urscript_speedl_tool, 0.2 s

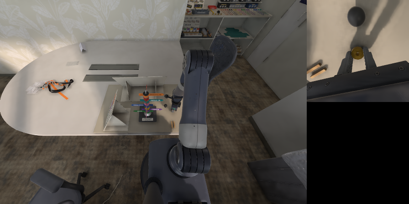R 175 790 449, 0 100 0, 27 0 96, 28. Base. Head 0 56. Camera 818, 0 83 56, 100 0 0

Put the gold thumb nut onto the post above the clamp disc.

speedl(in_tool([-0.007, -0.001, -0.108, 0.00, 0.00, 0.00]), a=5)
rq_move(254)
set_base([0.000, 0.000, 0.00])
set_head([0.00, 0.00])
